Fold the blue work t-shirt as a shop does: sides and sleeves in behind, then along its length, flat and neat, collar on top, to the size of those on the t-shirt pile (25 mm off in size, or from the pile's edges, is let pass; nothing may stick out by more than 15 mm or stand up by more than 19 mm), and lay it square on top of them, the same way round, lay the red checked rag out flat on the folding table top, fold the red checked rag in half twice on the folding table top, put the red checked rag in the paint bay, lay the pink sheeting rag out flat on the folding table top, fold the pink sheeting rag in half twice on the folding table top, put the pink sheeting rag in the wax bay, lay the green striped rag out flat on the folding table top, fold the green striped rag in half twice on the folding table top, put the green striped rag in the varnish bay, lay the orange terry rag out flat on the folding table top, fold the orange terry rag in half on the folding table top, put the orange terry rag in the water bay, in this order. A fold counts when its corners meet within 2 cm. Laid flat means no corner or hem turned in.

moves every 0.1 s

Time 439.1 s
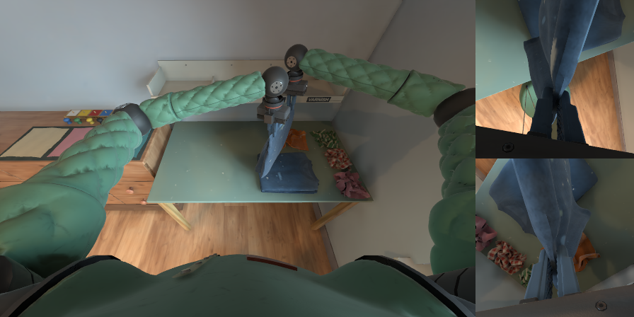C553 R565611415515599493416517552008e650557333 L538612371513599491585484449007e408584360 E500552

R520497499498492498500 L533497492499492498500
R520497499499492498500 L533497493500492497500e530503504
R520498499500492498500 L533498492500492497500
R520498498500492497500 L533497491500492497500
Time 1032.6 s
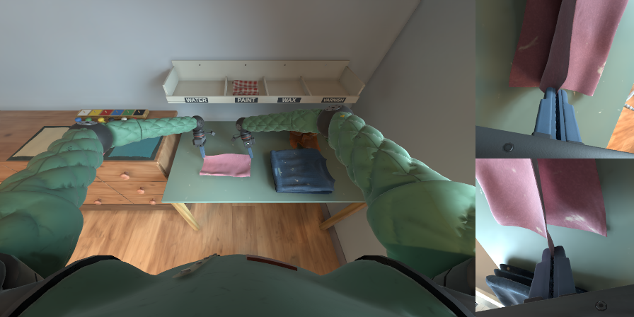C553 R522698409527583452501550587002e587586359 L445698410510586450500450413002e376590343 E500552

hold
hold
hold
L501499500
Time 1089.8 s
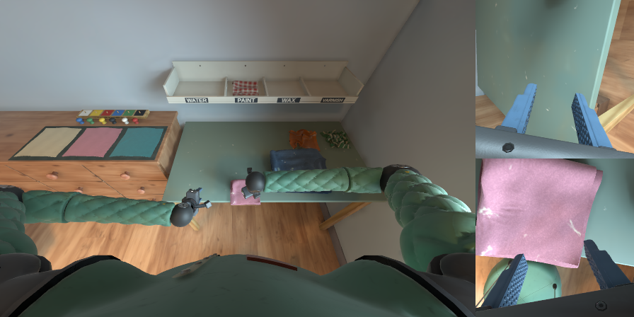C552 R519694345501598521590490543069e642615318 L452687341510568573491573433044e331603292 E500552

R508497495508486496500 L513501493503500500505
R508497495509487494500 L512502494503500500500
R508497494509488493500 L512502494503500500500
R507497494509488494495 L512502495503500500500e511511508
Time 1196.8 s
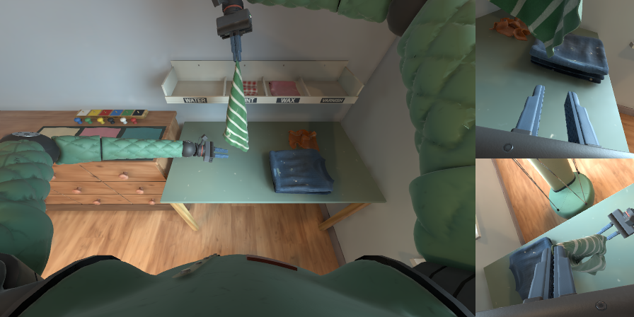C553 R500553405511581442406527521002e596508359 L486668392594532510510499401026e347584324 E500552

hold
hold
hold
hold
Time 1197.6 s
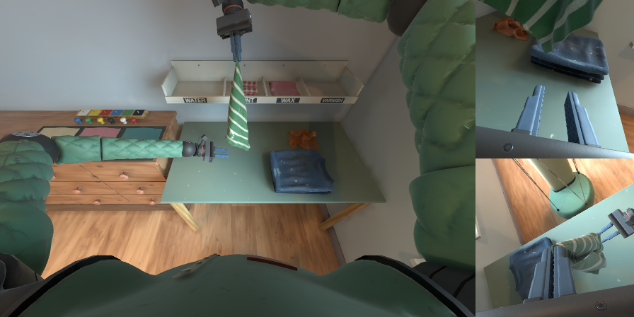C553 R500553405511581442406527521002e596508359 L486668392594532510510499401026e347584324 E500552

hold
hold
hold
hold
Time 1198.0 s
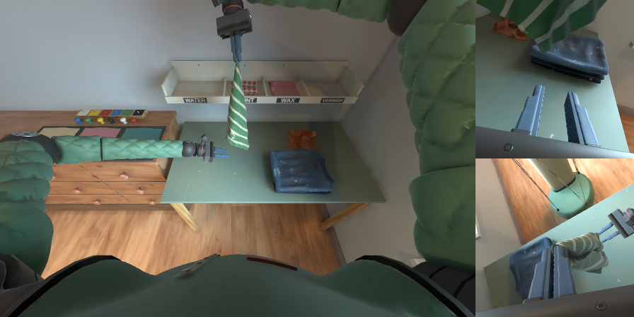C553 R500553405511581442406527521002e596508359 L486668392594532510510499401026e347584324 E500552

hold
hold
L505499496501497499500
L509499494501492498500
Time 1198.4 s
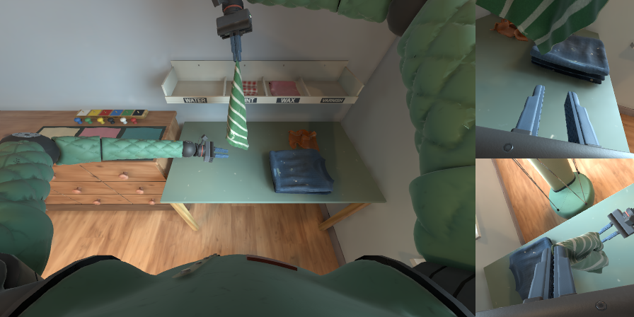C553 R500553405511581442406527521002e596508358 L487668391594531511512500401026e346585323 E500552

L513499492501488497500
L516498493502485497504
L516499494502485497500
L515498496501486497500
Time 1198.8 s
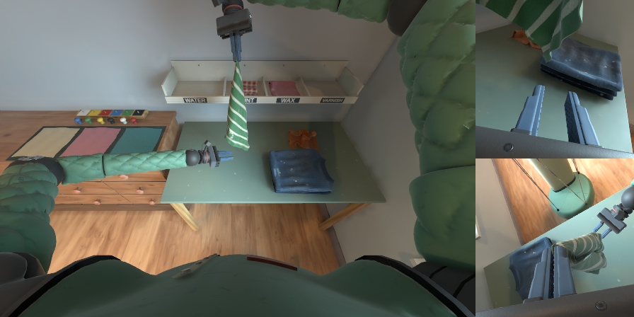C553 R500553405511581443406527521002e596508359 L493668389591527531531501405030e345602312 E500552

L514498498501487497500
L514499499501487497500
L513500500501487497500
L514499502502487497500
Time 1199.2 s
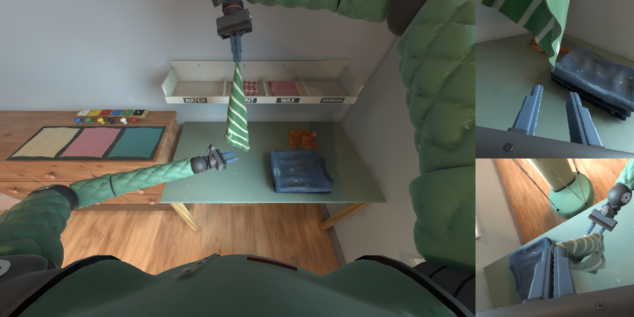C553 R500553405511581442406527521002e596509359 L498668389585523547549500413030e349622298 E500552

L516499503502486497503
L518498506503485497500
L520499510503484497500
L518499512503483498500
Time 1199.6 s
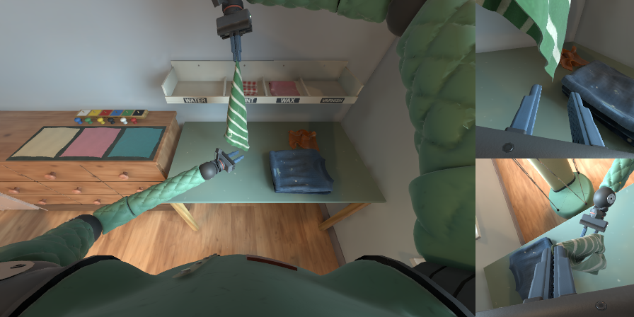C553 R500553405511581443406527521002e596509359 L506668393574518565566500425033e365648281 E500552

L515499512503483498495e560551465
L512499510502487498500e551537475
L510499508501493498500e535520491
L509499508500497499497e520508505
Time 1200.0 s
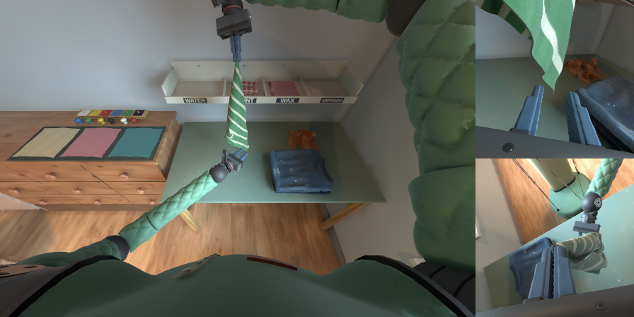C553 R500553405511581443406527521002e595509360 L510669397562515577578500438028e383664269 E500552

L509499509
L510499508
L509499506
L508500505
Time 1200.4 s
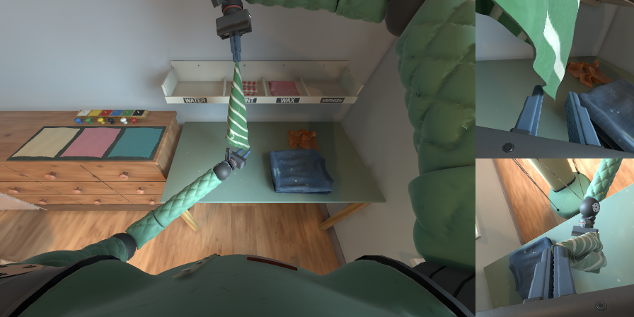C553 R500553405511581442406528521002e595509359 L514669401561515578579500438027e388665272 E500552

L507500506
L506500507
L504500507
L502500506500500500503
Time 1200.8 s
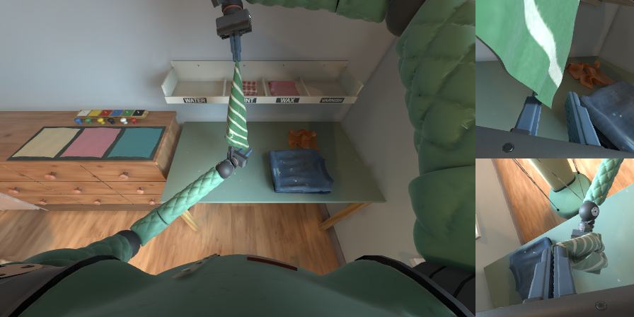C553 R500553405511581443406527521002e595509359 L516670405561514578579500438027e391665275 E500552

L502499504
L502499502
L501499500501500501496
hold
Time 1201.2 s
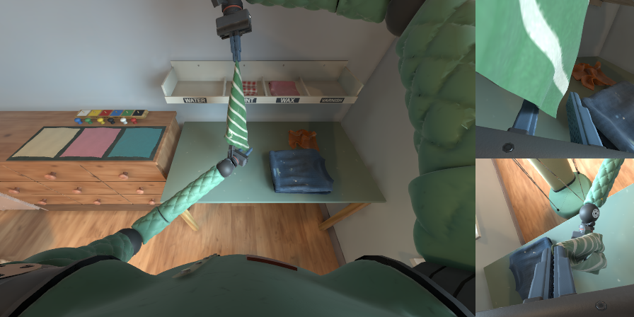C553 R500553405511581442406527521002e595509359 L517670406561514578579500438029e391665276 E500552

L500499498500500500500
hold
hold
hold
L501498500500500500488
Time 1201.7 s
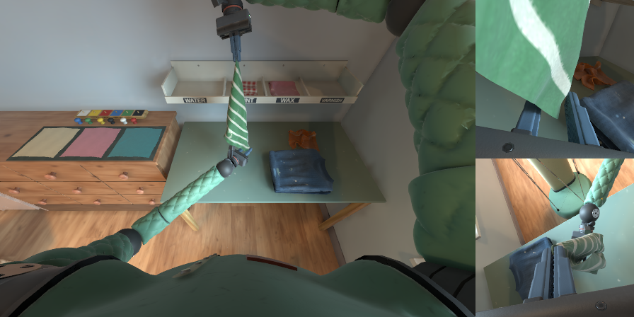C553 R500553405511581442406527521002e595509359 L517670406561514578579500438026e391665276 E500552

hold
L502498500
L502498500500500500489
hold
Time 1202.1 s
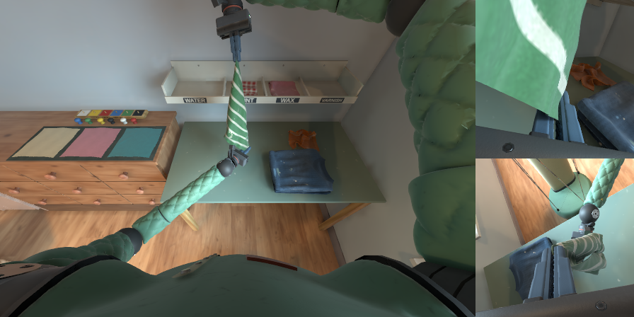C553 R500553405511581442406527521002e595509359 L517670406561514578579500438005e392665277 E500552

L500499499500500500497
hold
hold
L501498499
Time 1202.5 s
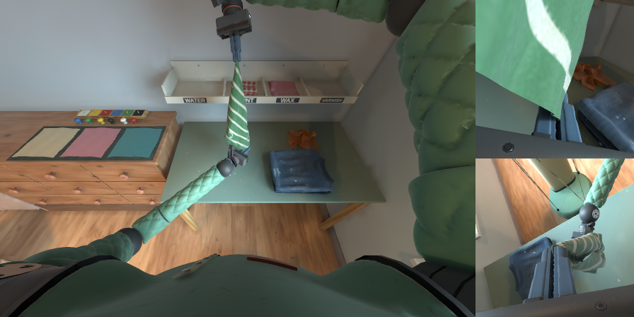C553 R500553405511581442406527521002e595509359 L517670406561514578579500438002e392665277 E500552

hold
hold
hold
hold
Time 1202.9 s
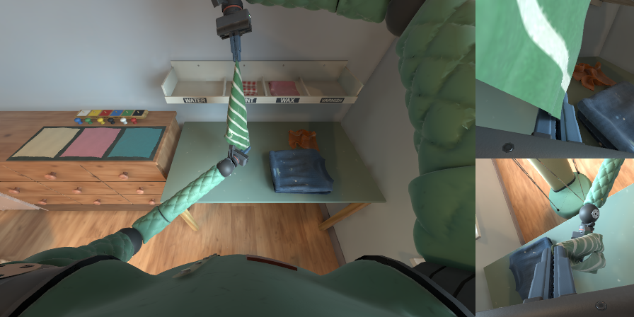C553 R500553405511581442406527521002e595509359 L517670406561514578579500438002e392665277 E500552

hold
hold
hold
R502499498500503500500 L498496499499501501500
R503500498499506500500 L495493498498503502500
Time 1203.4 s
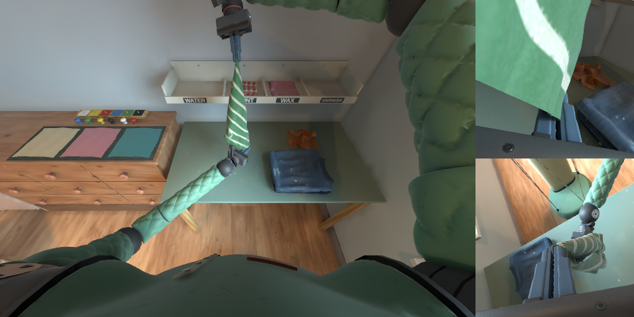C553 R500553405510581442407528523002e595509359 L517669407561515578578500438002e390664278 E500552

R504501497499509501500 L491490497497505503500
R504502496499511501500 L488487496496506504500
R505503496499512501500e509506499 L487486496495507505500
R505504496499512501500 L487486495495507505500
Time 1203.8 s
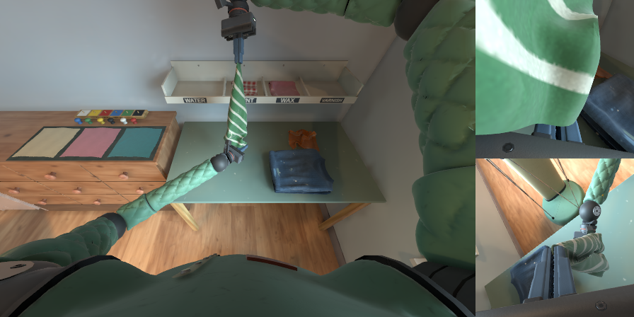C553 R501555404500580440411527537002e601510358 L512664405566523571573501432002e375651289 E500552

R505503495499512501500 L486486495495507505500
R506504495499513501500 L485485494496507505500
R508504496499513501500 L484484495496507505500
R508505495499512501500e513508497 L483483495495507505500
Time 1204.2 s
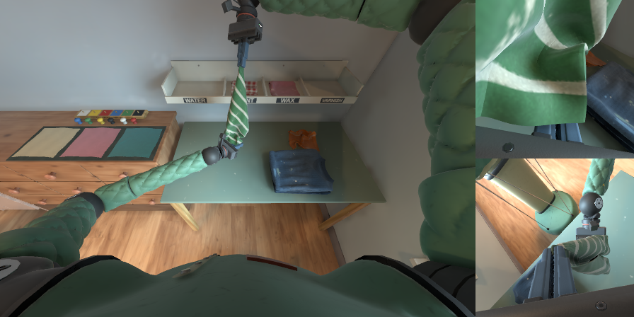C553 R503558403487579440419527553002e610512355 L505659403571532563566501425002e360631301 E500552

R508505495499511502500e513507496 L482483495495507507500
R508505494499511503500 L480481495496507509500
R510507493500511504500 L480482494496507509500
R511508493500511504500 L478481494496507510500
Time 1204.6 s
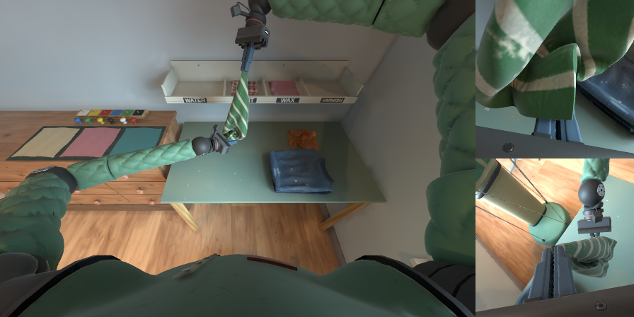C553 R507561401475578443428525565002e620514351 L496651401572544554559503419002e348606312 E500552

R512508493499511504500 L477481493496507510500e483442518
R512508493499511503500 L476480493496507510500e486454510
R512509492499511503500 L476479492496507509500e487451510
R512510492499511504500 L476479492496507509500
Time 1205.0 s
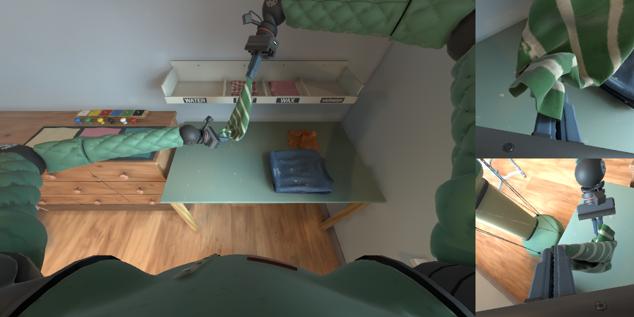C553 R511565398462576447439522576002e631518346 L485643399570557544550506414002e339585315 E500552

R512510492500511504500e519510490 L476480492497507510500
R512511493500512503500e520512489 L475481492497507510500
R512511492499512503500e518513490 L476482491496507510500
R512513492499511504500 L476482491496507510500
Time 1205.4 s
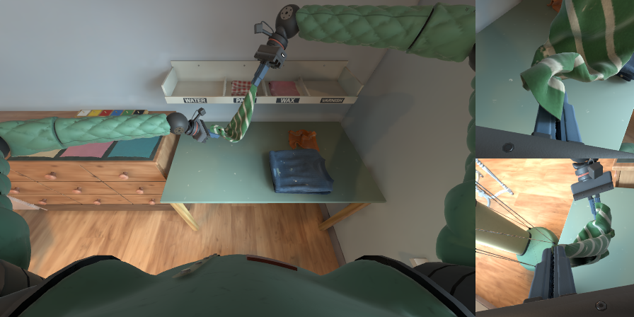C553 R516571395449573454452521585002e642522339 L473636396565568535540508409002e333565315 E500552

R513513492500510504500 L477483491497507510500
R513514492501510503500 L478485492498506511500
R513517491502510503500 L478486491498505512500
R513519490502509504500e518514486 L478486490499504513500
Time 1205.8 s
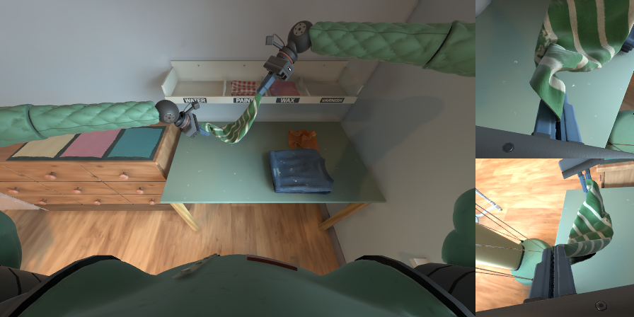C553 R521578392439570464465517592002e653527331 L463629393555579527531510405002e329556311 E500552

R514520489502508504500e518514485 L478486490500504513500
R515523489503508504500e517516485 L477485491500504513500
R514524489503509504500 L477487491499504513500
R514524488502509504500 L478488490499504513500
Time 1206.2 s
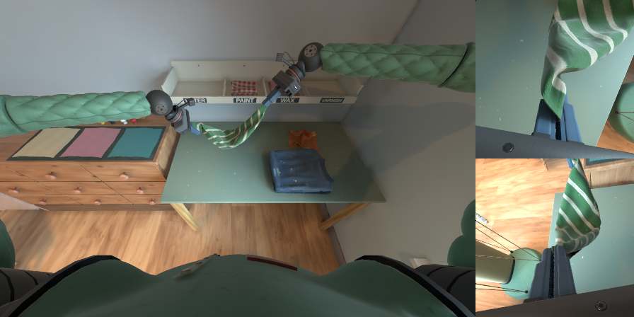C553 R527588388431568475476512596002e662533322 L452624389541588523523515404002e326549308 E500552

R513523489502509504500 L479490490500504513500
R512523490503509504500e513515485 L479490491500504513500e501487502
R511521490503508503500e511512486 L480491491499504513500e502487505
R510520490502508503500e510513487 L482492491499504512500e503490505
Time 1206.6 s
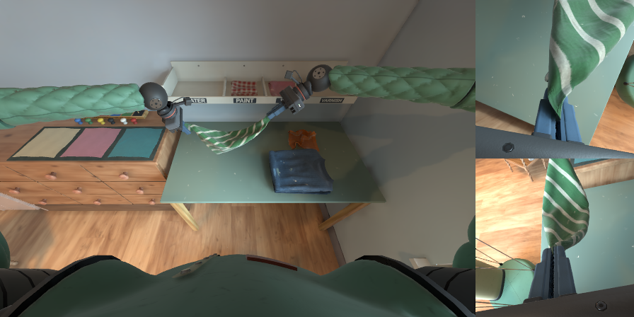C553 R532599384424564486488507599002e670539313 L443620385525595521514518403002e325543307 E500552

R510519490502507503500e510514487 L482494491499504511500
R509517492502505503500e508514490 L483495492499503509500
R507516493502503502500e504512495 L485496492499502507500
R507516493501502502500e503511496 L486497492498502506500
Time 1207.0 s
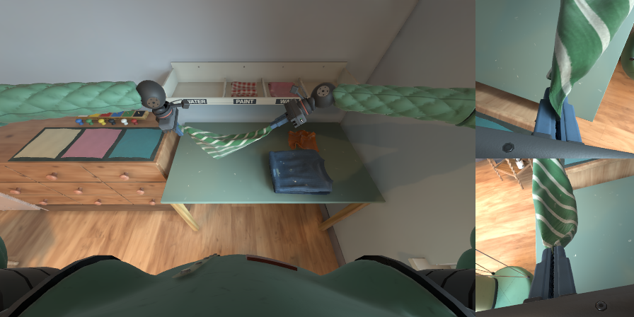C552 R535609381421561494496504600002e675545307 L436620382513597519507518402002e324541305 E500552

R506515494501502502500 L486498493498502506500
R506513495502502501500 L487497494498502506500
R506513494502502501500 L488498494498502506500
R505512494501502502500 L489498494499501506500
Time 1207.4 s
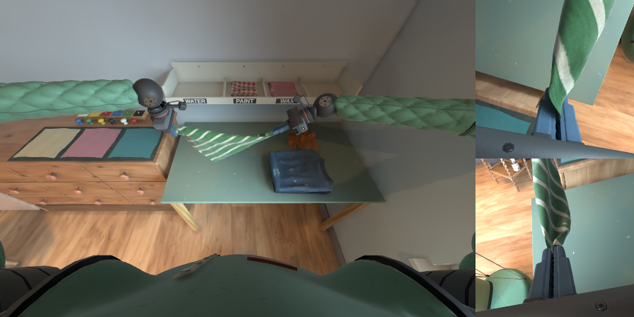C553 R538615379419559498499502600002e677548303 L430619380504599515502515401002e323539304 E500552

R504509495 L491498495499501505500
R503505497501501501500 L493499496499501503500
R501502498
hold
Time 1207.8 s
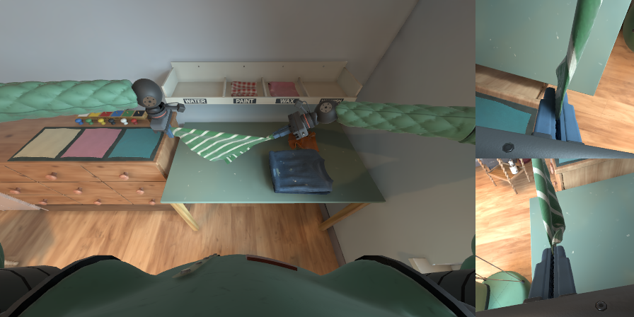C552 R539618378418558500501501600002e678551301 L427619379500599514500514401002e323539303 E500552

hold
R500499499
hold
R500499499
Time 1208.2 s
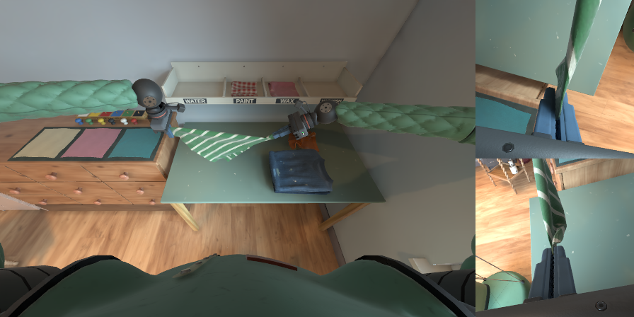C553 R539618378418558500501501600002e678551301 L427619379500599514500514401002e323539303 E500552

hold
hold
hold
hold
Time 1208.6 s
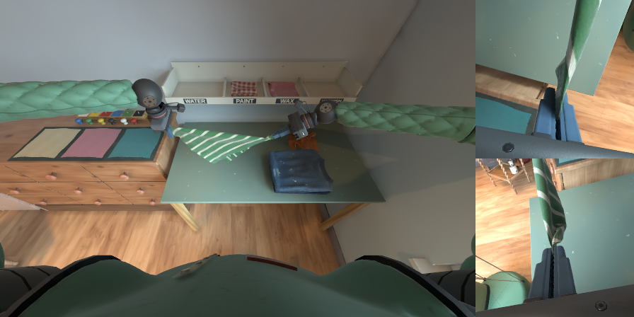C552 R539618378418558500501501600002e678551301 L427619379500599514500514401002e323539303 E500552

R500499499
hold
hold
hold
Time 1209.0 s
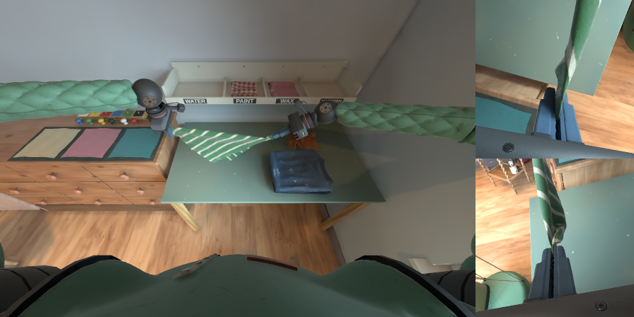C552 R539618378418558500501501600002e678551301 L427619379500599514500514401002e323539303 E500552

hold
hold
hold
hold
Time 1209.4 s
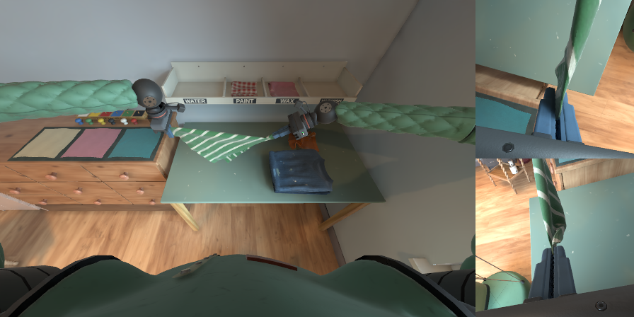C552 R539618378418558500501501600002e678551301 L427619379500599514500514401002e323539303 E500552

hold
hold
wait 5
R498502494499499499500 L498502493498501500500
R496505488497498499500 L496506487495501500500
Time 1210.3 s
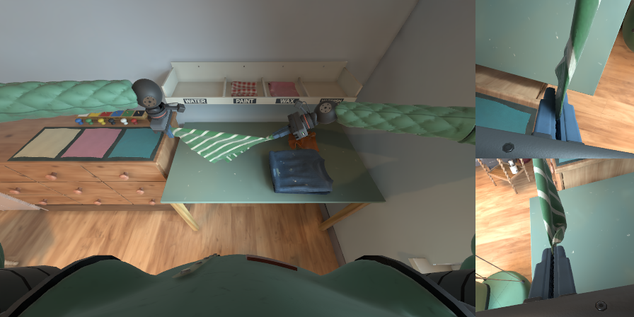C553 R539619378419558499500502600002e678551301 L427619378500599513500513401002e322539303 E500552

R493510481495498498500e495499510 L494511480491500500500
R492513476494497497500 L492513476489500500500e502506502
R493514474494496497500 L492514475489500500500
R494513475493496497500 L493513476489500500500
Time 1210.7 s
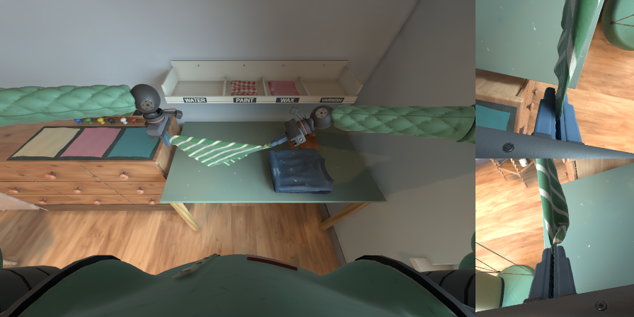C553 R536623369421560491496510599002e677549303 L424624369500600499500499400002e321540301 E500552

R494515476493497497500 L494515476488500500500
R494514477494497497500 L495513478488500500500
R496514479494496498500 L496514480490500500500
R496514480494497498500e492504512 L496515480492500500500
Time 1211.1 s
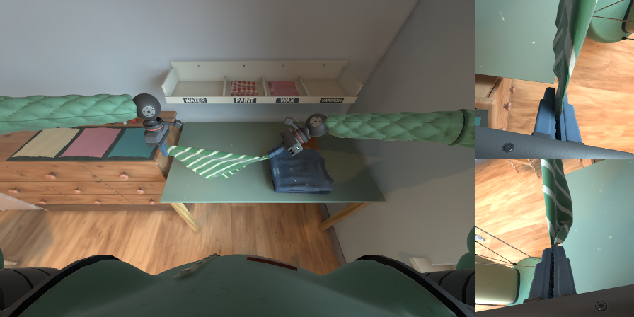C552 R534630359424562480491520598002e675551306 L422631359500598482500482402002e321543300 E500552

R496515480495498497500 L496514480494500500500
R496514480496498497500 L496513479495500500500
R496514479496497498500 L496514479496500500500
R496514480497497498500 L497514480496500500500e501504502
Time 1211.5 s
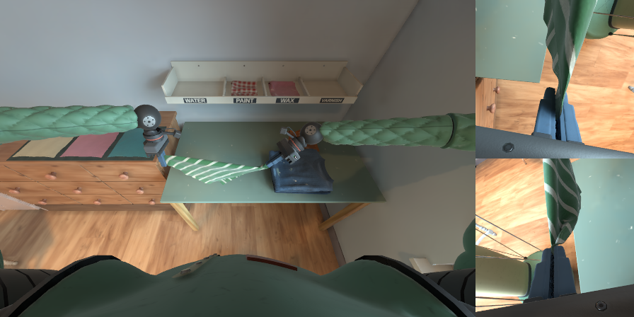C552 R532637351427563473489527596002e674553308 L420638351500597474500474403002e320547298 E500552

R496514482497498497500 L497514481496500500500
R497515482496498497500 L497514482496500500500
R498514484496498497500e491505512 L497515482496500500500
R499514484496498498500e492504511 L497514483496500500500
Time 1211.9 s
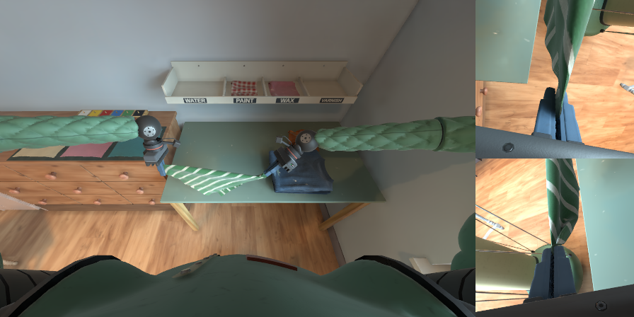C552 R530644344430564468487533594002e671554312 L418645343500595468500468405002e319549296 E500552

R499513486496498498500 L498514486496500500500
R499513487496498497500 L499513488496500500500
R500513489496497497500 L500513490496500500500
R501513492497497498500 L500512493496500500500
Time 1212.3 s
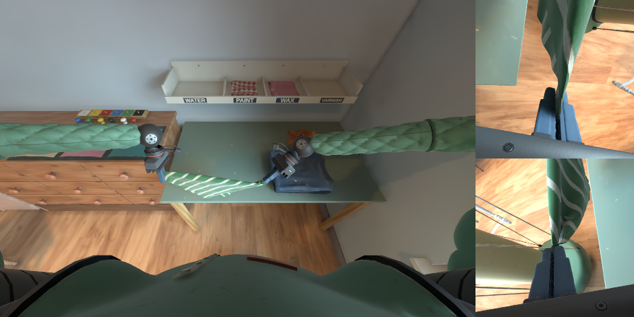C552 R530650339434564461485539591002e669556315 L418651338500593462500462407002e319551297 E500552

R501512495498499498500 L500511496497500500500
R501511497 L500511498498500500500
R500511498e493506508 L500510498e506502510
R500511499500499499500 L500509499
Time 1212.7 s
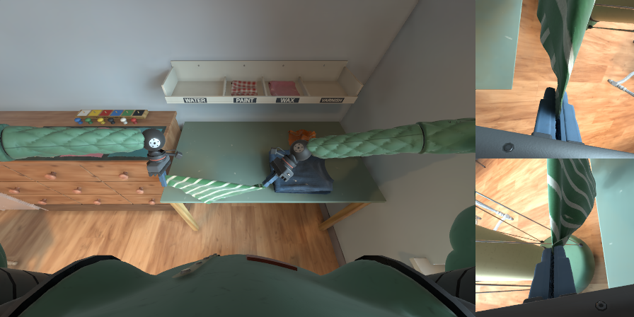C552 R529656337435565460485541590002e667559317 L417657337500591459500459409002e320553299 E500552

R501510500 L500509500500500501500
R501510500 L500510500499500501500
R501509500 L501509500
R501510499 L501509500
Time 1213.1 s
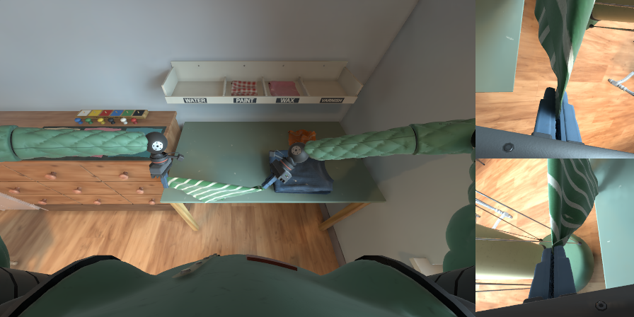C552 R530661338436565459485541590002e666561318 L417662338499591458500458409002e322555301 E500552

R501510499501500499500 L501509501
R501509501e493503508 L500509502499500500500
R500509505500500499500 L500509505
R500509509500500499500 L501509508
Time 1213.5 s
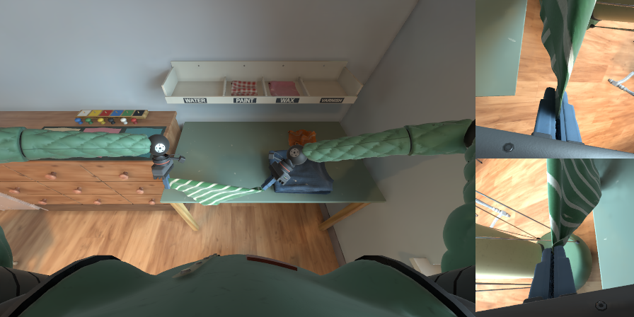C552 R529666339437566459485541590002e664563321 L417666339499590457500457410002e323557303 E500552

R500508513500500498500 L501508512
R501508515 L501508515
R501508516500500499500 L501508517499500500500
R500508516500500499500e487506512 L501507517e512503519
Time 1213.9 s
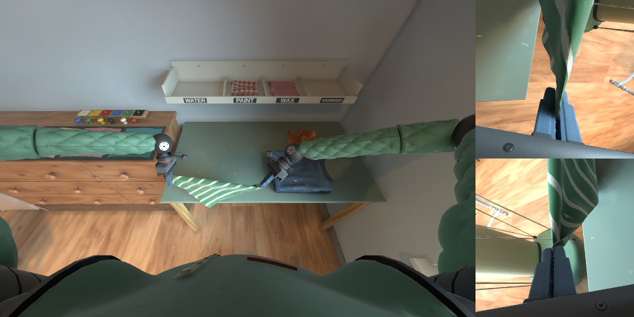C553 R529670346438567459486542590002e661565323 L418671346499590456500456410002e327559308 E500552

R500508517500499498500 L501507518e513504518
R500509517 L501509517500500500500e512504517
R501510515501500498500 L500511515499500500500
R501511514501500498500 L501510515499500500500
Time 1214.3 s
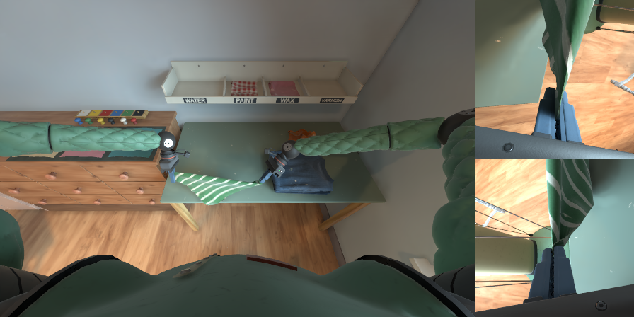C553 R529675353440569459486542590002e656567327 L418675354499589455500455411002e331561314 E500552

R501511514501500498500 L501511513499500500500
R501512514501500498500 L500512512498500500500
R501512514501500498500 L500513513498500500500
R500512514501500497500e484507513 L500513513498500500500
